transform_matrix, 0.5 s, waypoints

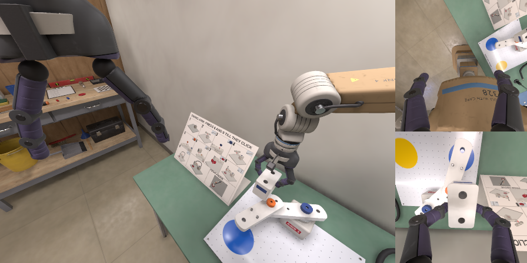R 358 -328 249, 2 -1 -100, 86 51 1, 43, tips 0 -29 146, 0 31 146. L 276 64 546, 0 0 -100, 0 -100 0, 126, tips 0 75 146, 0 -74 147. Base. Camera 102 -22 668, 79 -18 -58, -22 -98 0
right matrix: -0.506 0.862 0.016 0.358 0.862 0.506 -0.009 -0.328 -0.016 0.009 -1.000 0.249; gripper: 0.043; thumb: 0.000 -0.029 0.146; index: 0.000 0.031 0.146
left matrix: 1.000 0.000 -0.002 0.276 0.000 -1.000 0.003 0.064 -0.002 -0.003 -1.000 0.546; gripper: 0.126; thumb: 0.000 0.075 0.146; index: 0.000 -0.074 0.147
base: 0.000 0.000 0.000

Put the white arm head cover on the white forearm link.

right matrix: -0.246 0.969 0.006 0.306 0.969 0.246 -0.001 -0.256 -0.002 0.005 -1.000 0.242; gripper: 0.029; thumb: 0.000 -0.006 0.138; index: 0.000 -0.003 0.135
left matrix: 1.000 0.000 -0.001 0.276 0.000 -1.000 0.001 0.064 -0.001 -0.001 -1.000 0.546
base: -0.001 0.000 0.000
